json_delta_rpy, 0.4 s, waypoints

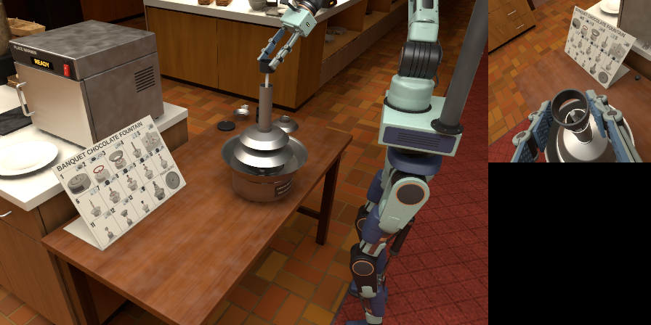R 480 98 505, 44 56 -70, 79 -61 0, 51. Base. Camera 151 1313 923, 27 -80 -54, -95 -33 1

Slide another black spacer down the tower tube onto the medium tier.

{"arm": {"position": {"x": -0.4, "y": 1.5, "z": -44.6}, "grip": 0.27}, "base": {"forward": 0.1, "left": 0.0, "turn_left": 0.0}}
